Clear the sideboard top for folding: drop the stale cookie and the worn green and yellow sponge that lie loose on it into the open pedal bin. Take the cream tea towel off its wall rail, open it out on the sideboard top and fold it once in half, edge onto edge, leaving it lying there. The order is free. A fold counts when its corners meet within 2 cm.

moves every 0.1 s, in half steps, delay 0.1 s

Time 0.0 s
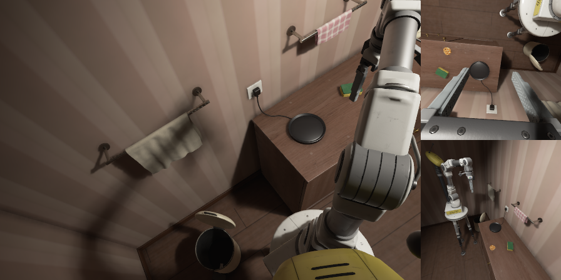C556 R574646365500600500414500449080e542598288

hold
R500502500
R500510500e500510500
R500520500e500522500
R500530500e500534500
R500540500e500540500
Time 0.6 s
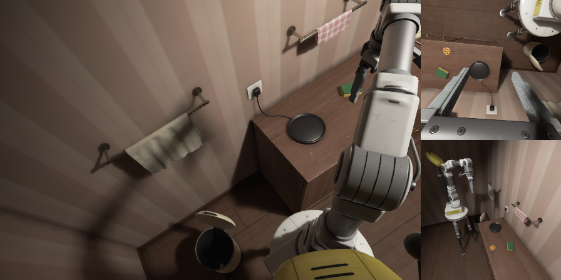C556 R574649365500600500414500449080e542601288

R500550500e500544500
R500556500e500544498
R500554500e500544498
R500548500e500544500
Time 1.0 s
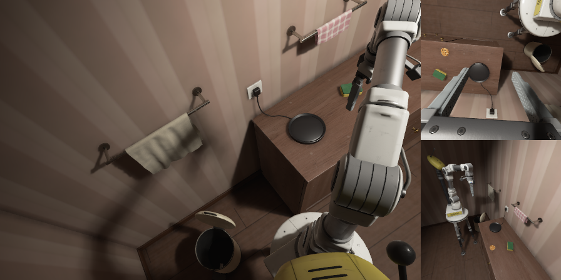C556 R574660365500600500414500449080e542610288

R500542500e500544500
R500540500e500544500
R500542500e500544500
R500546500e500544500
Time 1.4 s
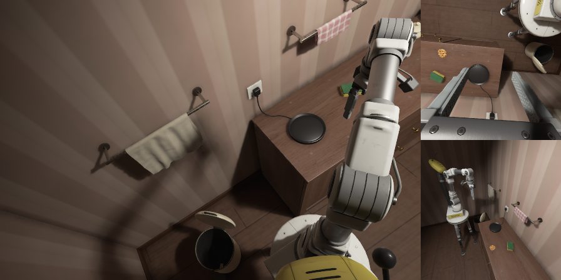C556 R574668365500600500414500449080e542619288

R500544500e500544500
R500542500e500544500
R500542500e500544500
R500544500e500544500
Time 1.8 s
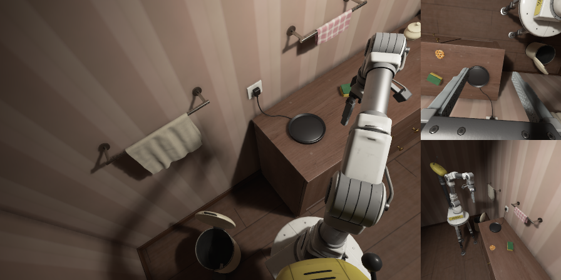C556 R574676365500600500414500449080e542626288

R500544500e500544500
R500542500e500544500
R500542500e500544500
R500544500e500544500
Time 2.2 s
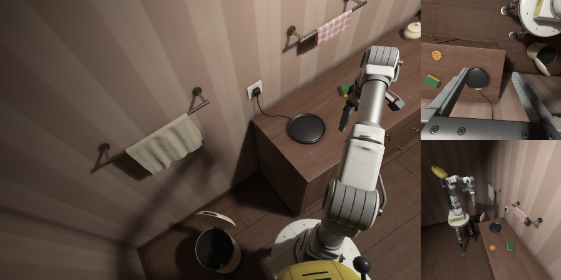C556 R574685365500600500414500449080e542635288

R500546500e500544500
R500544500e500544500
R500544500e500544500
R500540500e500544500
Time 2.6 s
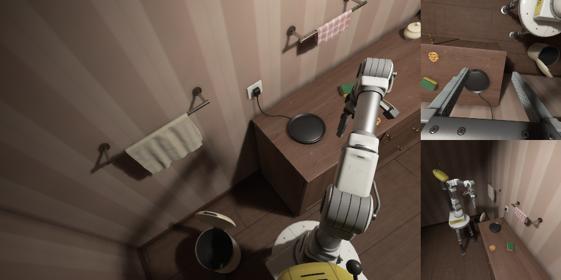C556 R575694365500600500414500449080e542644288

R500544500e500544500
R500542500e500544500
R500536500e500544502
R500524500e500538502
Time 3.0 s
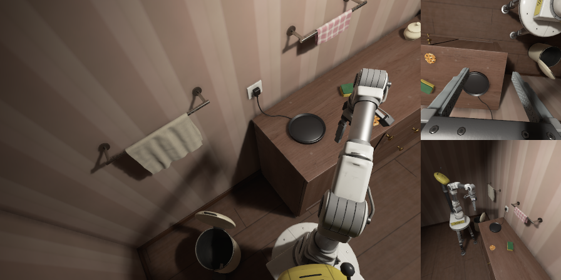C556 R575704365500600500414500449080e542655288

R498514500e500524502
R500506500
hold
hold
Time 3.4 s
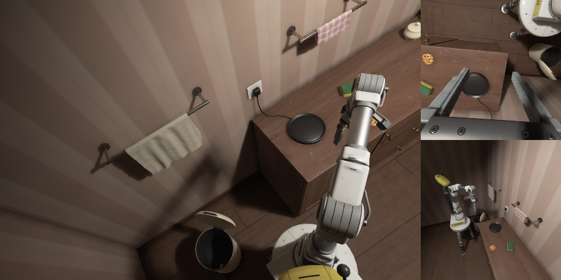C556 R574706365500600500414500449080e542658288

hold
R505512517499494494500
R512522535498486487500
R519534554497478481500
R523542565496472477500
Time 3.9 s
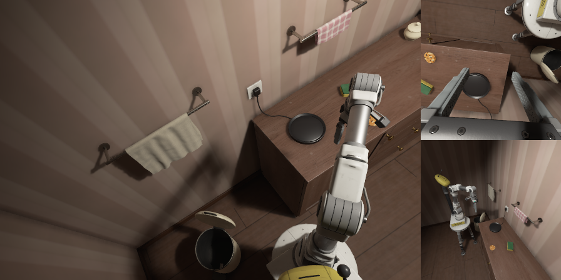C556 R576709370505600499417504444080e543658293

R523546575496468475500
R523546575497468473500
R525546576497468473500
R525546576497470473500
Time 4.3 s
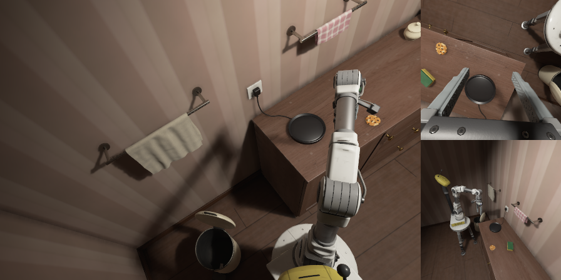C556 R581718384523597499433515428080e544661304

R525544576497470473500
R525544578497468473500e509520552
R525544578497468473500
R525544578497468473500
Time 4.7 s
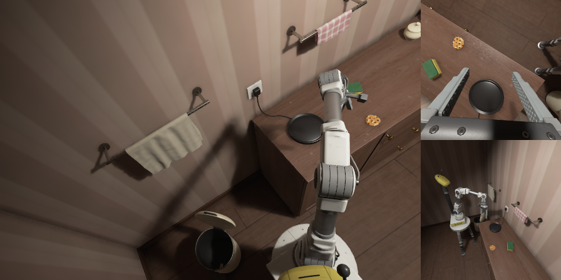C556 R585726398538592502451522416080e545664313

R523544577497468473500
R523544577496470475500
R525544578496470475500
R523542579497468473500
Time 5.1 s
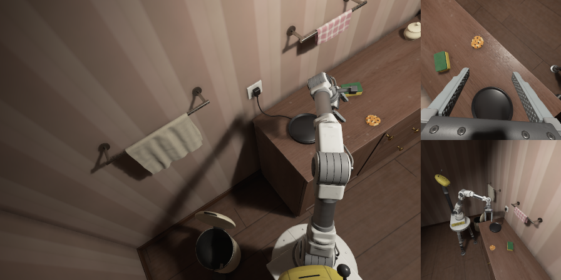C556 R591736415555583510477526406080e546671326

R523542577497468473500
R523542577497468473500
R523542579499468473500
R521542577499468473500
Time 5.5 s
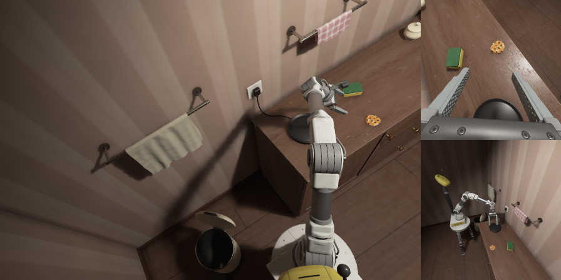C556 R595745431565573521504525403080e545679336

R521544577497468473500
R523546575497468473500
R526548574496468475500
R526548574496468475500
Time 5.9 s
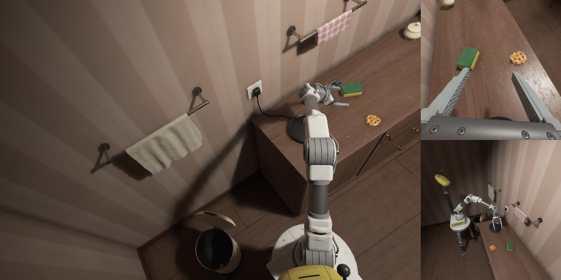C556 R600754447571561535529519406080e545688346

R524550571497468473500
R526552570497468473500
R527552566499470473500
R528552562498470475500
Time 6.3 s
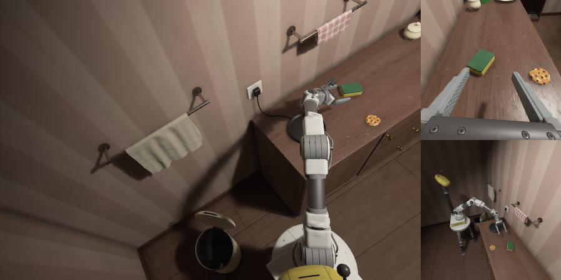C556 R605764461572549549551509415080e544699354

R520544550498476479500e505552529
R514528533498484486500
R507512517
R503504505500496498500
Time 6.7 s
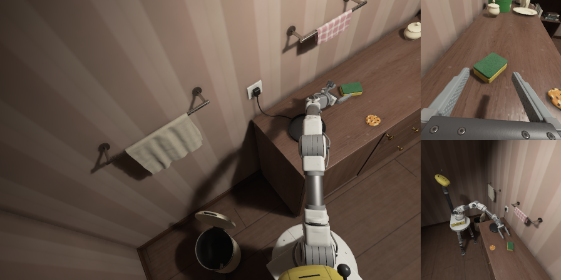C556 R608772470570541558564500423080e545708359

hold
hold
hold
R505512507
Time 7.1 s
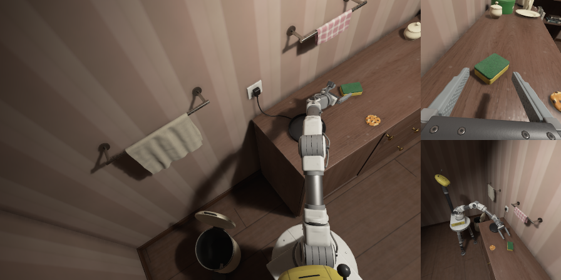C556 R609772470570541559565500424080e545707359

R510526512
R517544519
R520550524
R525554529
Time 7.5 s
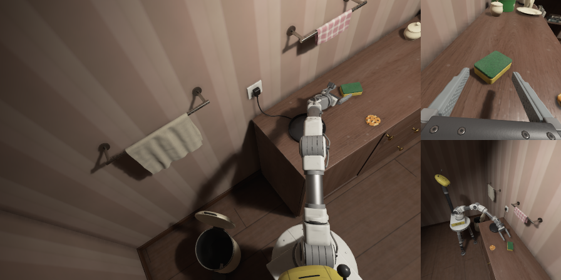C556 R611779474570541559565500424080e547716362

R527548531
R526532527502498498500
R526518525
R526504525502496498500
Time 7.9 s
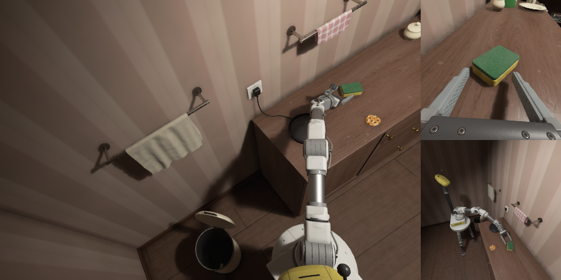C556 R616786479570540559565500424080e551726365

R528502523502496498500
R526500523502496498500
R526502523
R521502520500498498500
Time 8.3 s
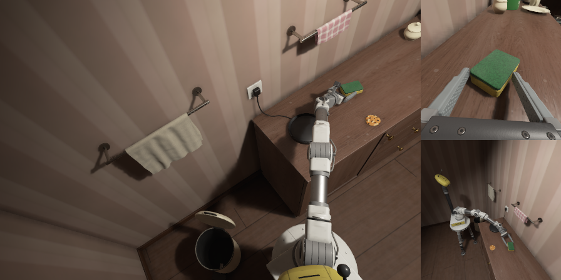C556 R621787484569539561566500425080e556735366

R516502513
hold
hold
hold
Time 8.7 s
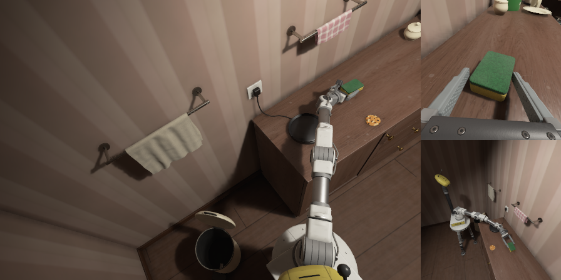C556 R624787486569539562567500426080e560744366

R500498502502498500462
hold
R500500500500500500500
hold
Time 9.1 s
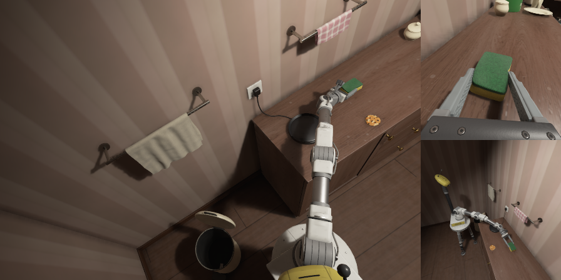C556 R624787486568538563568501426054e560743366

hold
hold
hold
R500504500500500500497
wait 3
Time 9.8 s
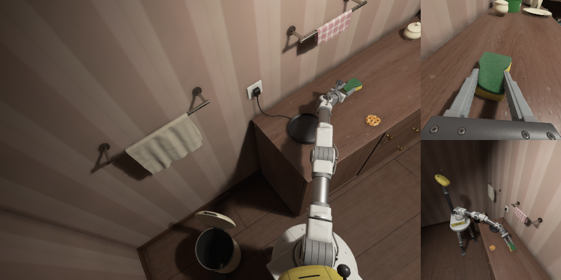C556 R624787486568538562567500426044e559743366

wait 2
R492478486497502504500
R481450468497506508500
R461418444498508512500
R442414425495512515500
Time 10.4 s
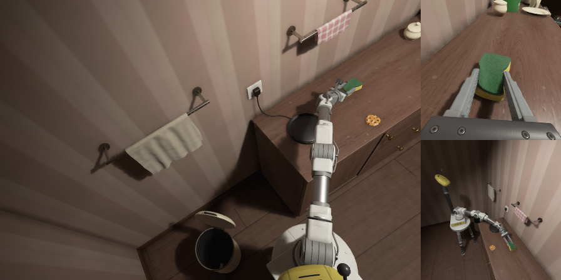C556 R622780482569541560565502424046e556725364

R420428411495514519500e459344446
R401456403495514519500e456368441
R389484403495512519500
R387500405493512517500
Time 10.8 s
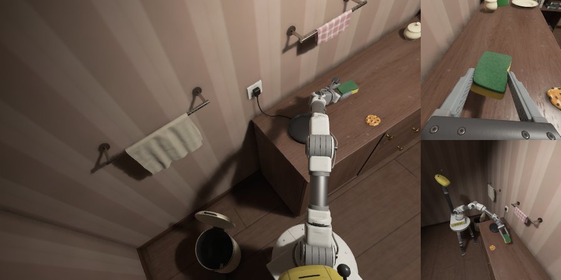C556 R605768464568550554559507419063e546697353

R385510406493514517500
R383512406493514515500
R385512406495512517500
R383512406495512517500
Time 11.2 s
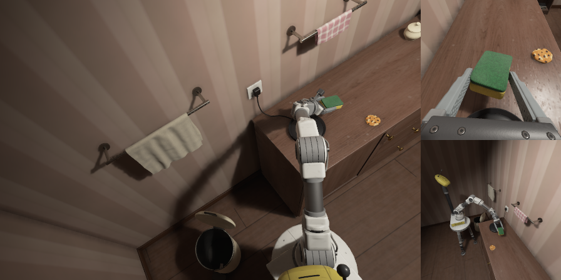C556 R585769448566558547552510415068e538687345

R381512404495512517500
R381512406493512517500
R383512406493512517500
R381512406493514517500e476472461
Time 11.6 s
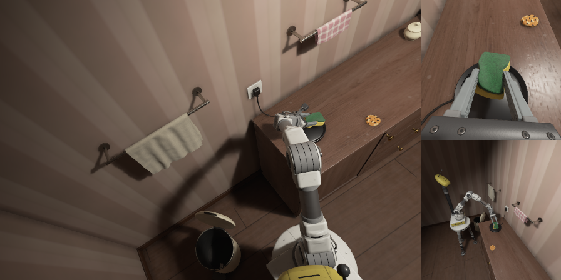C556 R559771426561568540543514411043e529676332

R382512408495514515500e478476464
R381510406495512515500
R379510405495512517500
R381510406493512517500
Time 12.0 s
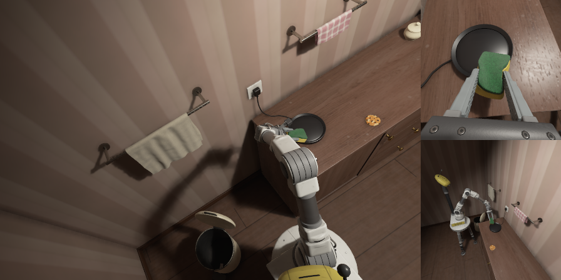C556 R538773410558574534535515407043e525672326

R381512406493512517500
R380510408495512515500
R379510405495512517500
R381510406493512517500
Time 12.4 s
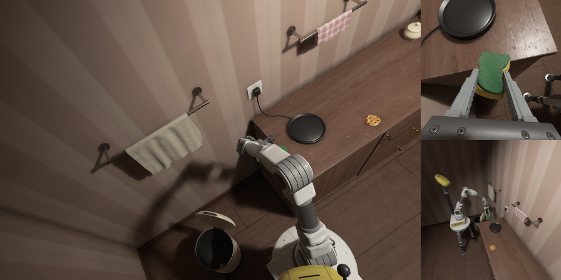C556 R512775389550582526524516404043e519669318

R381510406493512517500
R381510406495512517500
R380510408495512517500
R382510408495512515500
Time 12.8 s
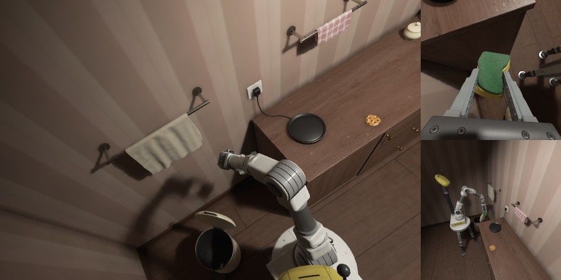C556 R491777372543588520516515402043e514668315

R382514408495512515500
R385520406495512517500
R384530408495512517500e458520507
R388542411493512517500
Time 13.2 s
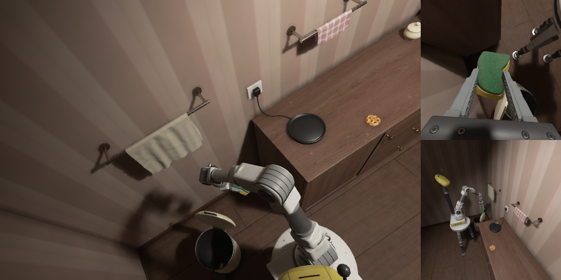C556 R464780351534593514505513401043e504671314

R390556411495512519500
R397564415495512519500
R402576420495512517500
R406588424495512517500
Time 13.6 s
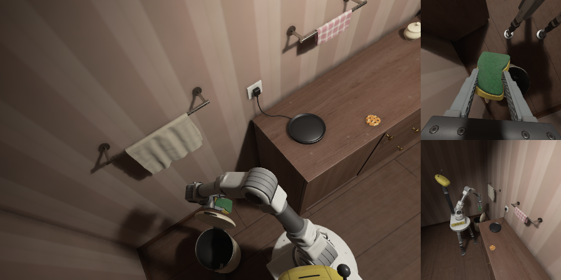C556 R445790336524597509496510401043e496676315

R411600427495512517500
R416604432495512519500
R422608437497512518500
R424610438497512518500
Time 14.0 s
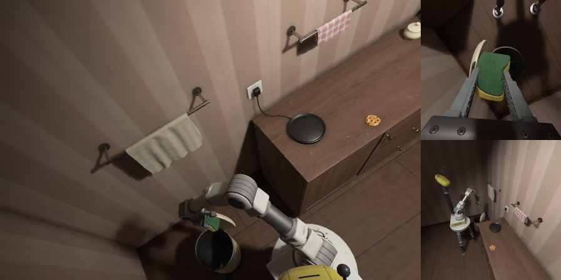C556 R425812319513599503485505401043e477691315

R429616443497510518500
R438620450497510518500
R454630463498508514500
R468638476
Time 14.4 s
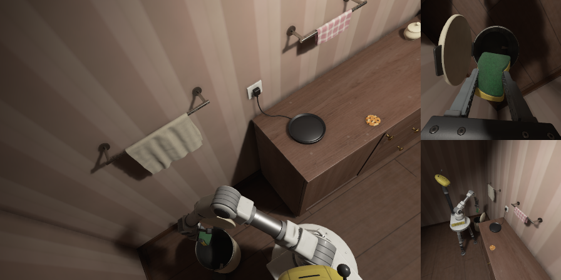C556 R413832309503600501478502402043e466704312

R483644491
R494640499
R500614502
R501576504
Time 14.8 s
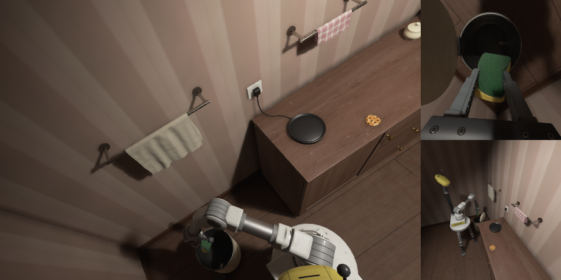C556 R408861305501600500476500403043e455726310

R500538502
R500514502
hold
hold
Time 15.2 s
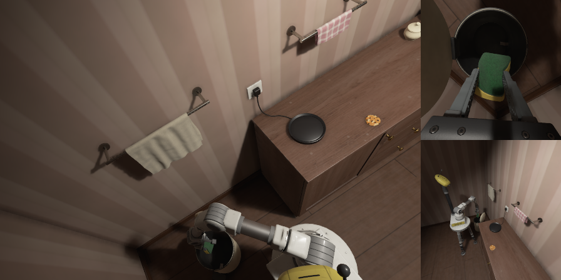C556 R408871305500600500477500403043e453735309

hold
R500500500500500500537
hold
hold
hold
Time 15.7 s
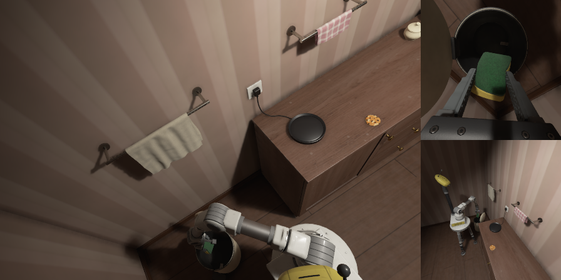C556 R408871305500600500477500403069e453735309

hold
hold
hold
hold
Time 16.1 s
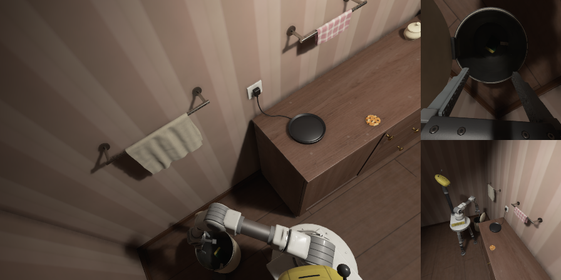C556 R408871305500600500477500403080e453735309

hold
R505470505500504500500
R512436510500510500500
R517398517502516500500e528404511
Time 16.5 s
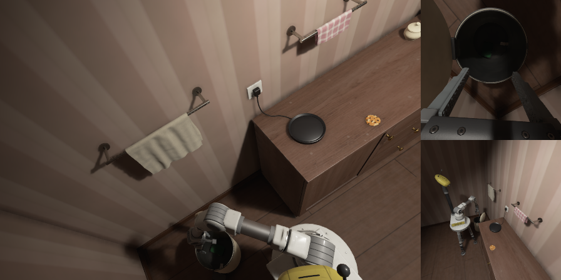C556 R409867306500600500475500403080e455729309

R523380518502520500500
R525364521502522500500
R525362521502524500500
R525362521502524500500
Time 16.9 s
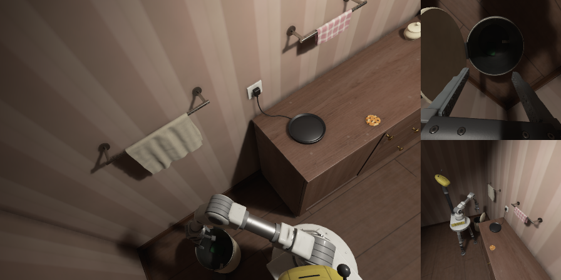C556 R413843310499600502462501408080e464705310

R527366521502524500500
R528366523502522498500
R534368526502524498500
R541370534502524500500
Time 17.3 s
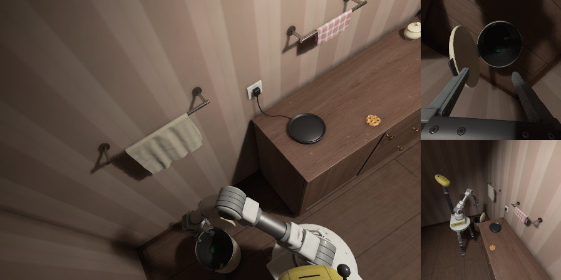C556 R418819314498600504449502414080e475690309

R550378539502526500500
R561386545502526500500
R572394551502528498500
R585406560502528498500
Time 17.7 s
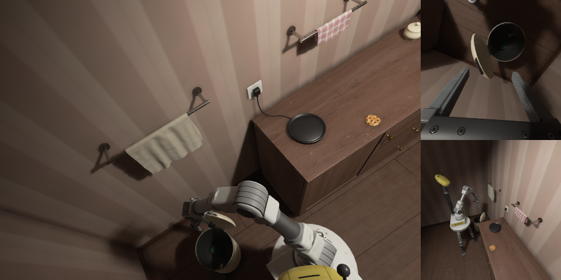C556 R430791323498600506432503427080e497671304

R592420565502526500500
R602436569504526501500
R609448574504526501500
R611462574502526498500
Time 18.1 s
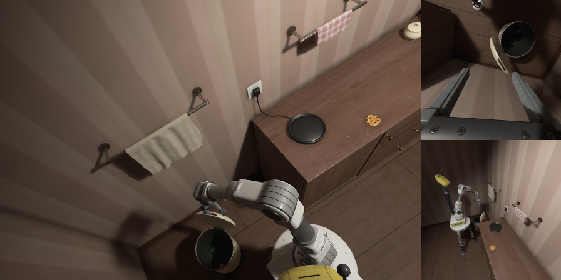C556 R449775336499600508419504441080e515662298

R612472577502524498500
R614480577502524500500
R616484577502522500500
R616488577502522500500
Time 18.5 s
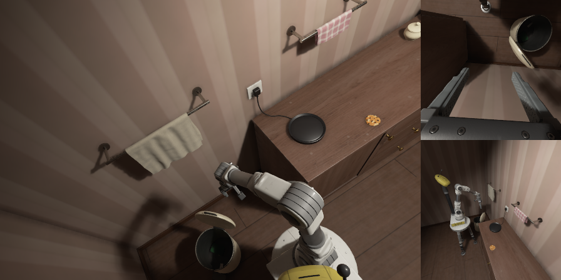C556 R469770349500600510411504454080e523660295

R618486580504522499500
R618486580504524499500
R614486577504524501500
R616486577502524500500
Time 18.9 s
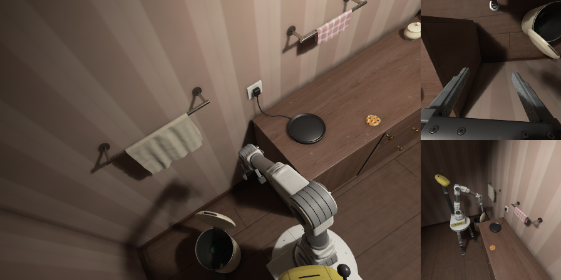C556 R493767365501599511405505468080e528659295

R619488576502522500500
R621490572502522498500
R622490568504522501500
R622492566504522501500
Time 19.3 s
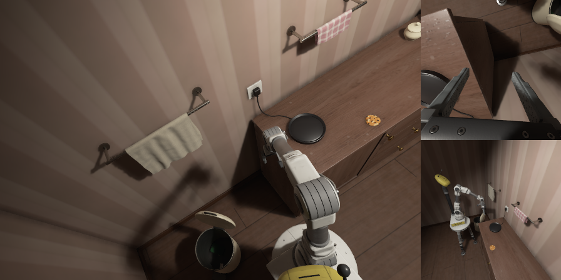C556 R517765380502599512401504484080e531660300

R626494567504524501500
R627496563504524499500
R627496561504524499500
R628498557502522500500
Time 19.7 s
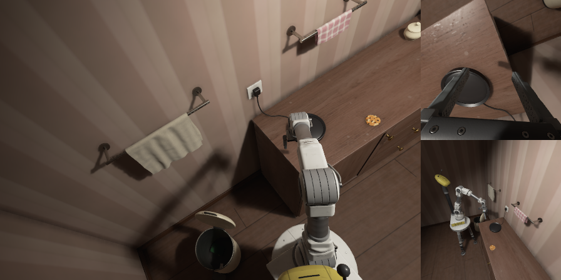C556 R546763395504599514400504502080e536663311

R628500555502522500500e539524558
R631502552504524501500
R633502550504524501500
R632504548504522501500
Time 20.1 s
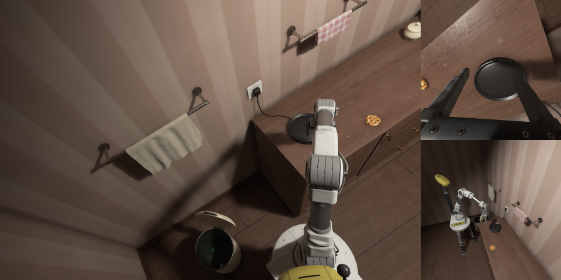C556 R572763406506599515402503519080e544669323

R634504546504522501500
R634506544504524501500
R634506544502524498500
R634506544502524498500
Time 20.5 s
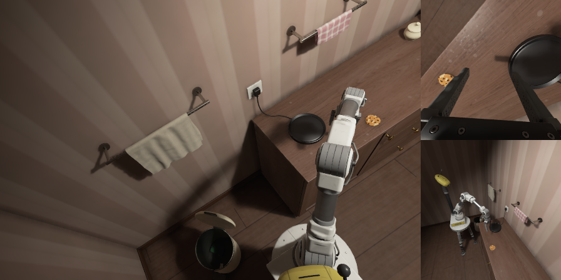C556 R599764415507599515406501534080e556679335

R634510546504522501500
R628520547504522501500
R618528545504522501500
R593528539504518499500
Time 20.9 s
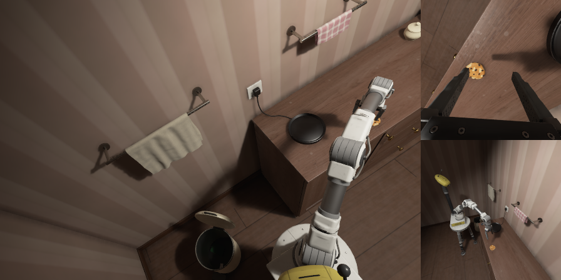C556 R625767424509598515413501548080e572699346

R568524528504512499500
R535514518502506498500
hold
hold
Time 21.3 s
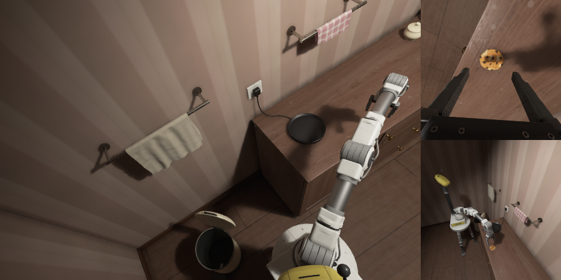C556 R637772429510598515417500555080e580713350

hold
hold
R500520502
R500544502498500502500
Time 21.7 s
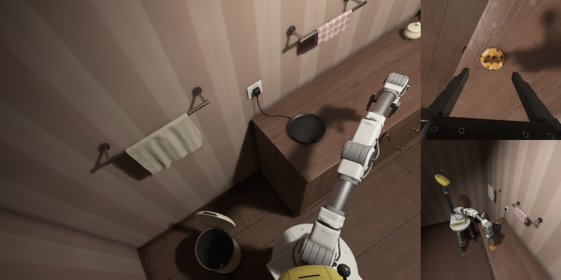C556 R637771429511598516417500555080e580712350

R499566504495500503500
R499572504495500503500
R500564502
R500550500
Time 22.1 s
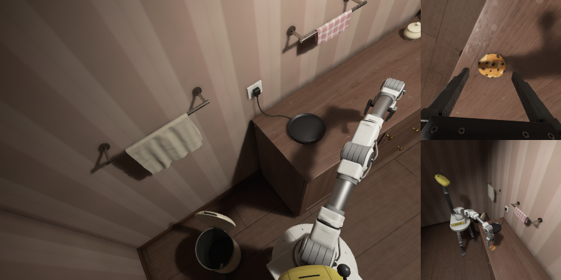C556 R637784430509599513417500555080e581719352

R500532500
R500522500
R500510502
R500504500
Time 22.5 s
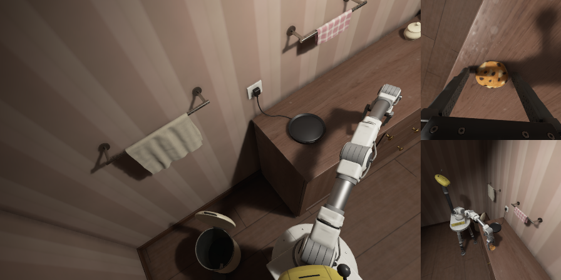C556 R637791430509599513416500555080e581720353

hold
hold
R500500500
R500500500500500500496
hold
